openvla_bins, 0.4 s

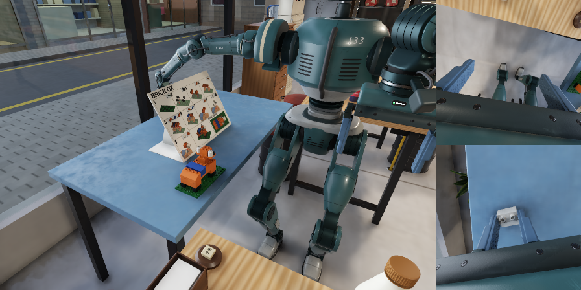R -284 -172 1398, -1 86 51, 99 9 -14, 31. L 288 18 456, 0 86 50, -86 -26 44, 110. Base. Camera 575, 0 -86 -50

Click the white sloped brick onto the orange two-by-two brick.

128 123 125 128 128 128 0 128 128 128 128 128 128 255 128 128 128
